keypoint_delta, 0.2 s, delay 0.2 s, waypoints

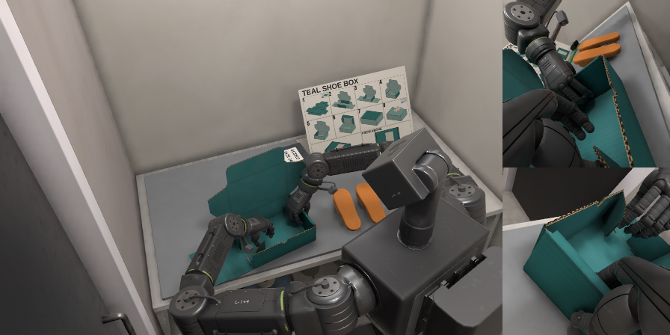R 64 1162 1024, 10 99 8, -82 13 -56, 3, tips 14 33 103, 20 49 105, 3 48 103, -11 47 101, -23 45 91. L -60 1125 918, 13 98 12, -72 18 -67, 32, tips 13 -17 105, 18 -62 106, 4 -62 106, -11 -62 102, -24 -64 92. Base. Camera 1203, -6 67 74, 100 9 0

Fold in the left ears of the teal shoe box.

R500508501497500497505499502t504531481i496483493m500496499r500499499l500501500 L467479483468508472529493531t501525498i500483500m500483500r500483500l500484498 B500500500
